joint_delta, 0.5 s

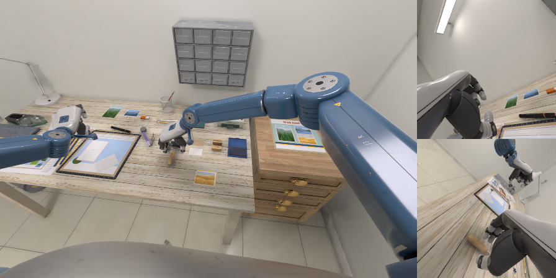R joints 90 0 -117 75 111 -28 -30, 697 263 827, 11 -1 -99, -2 100 -1, 46, tips 21 33 176, 30 100 178, 6 100 178, -18 101 173, -39 104 155. L joints 103 86 -134 105 -21 -48 120, 732 721 940, 59 30 -75, -67 -34 -66, 18, tips 24 -39 155, 24 -95 156, 9 -62 105, -14 -57 94, -30 -55 85. Torso joints 380. Camera 139 16 1496, 70 9 -70, 13 -99 0

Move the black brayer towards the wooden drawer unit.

R417477590390538386412495t500503500i500496500m500499500r500498500l500498500 L499499499499499500502500t500501500i499501500m500500500r500500500l500500500 T501
